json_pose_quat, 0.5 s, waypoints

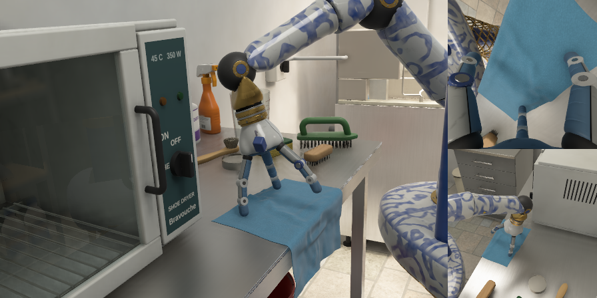R 63 449 27, -23 -22 -95, 67 67 -32, 142, tips 0 -82 147, 71 41 147, -72 41 147. Camera -704 714 374, 93 -20 -30, -23 -97 -7
{"arm": {"position": [0.063, 0.449, 0.027], "rotation": [0.063, -0.381, -0.911, 0.148], "gripper": 0.142, "thumb": [0.000, -0.082, 0.147], "index": [0.071, 0.041, 0.147], "middle": [-0.072, 0.041, 0.147]}}

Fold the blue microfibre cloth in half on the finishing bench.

{"arm": {"position": [0.067, 0.452, 0.024], "rotation": [0.064, -0.372, -0.914, 0.148], "middle": [-0.071, 0.041, 0.147]}}
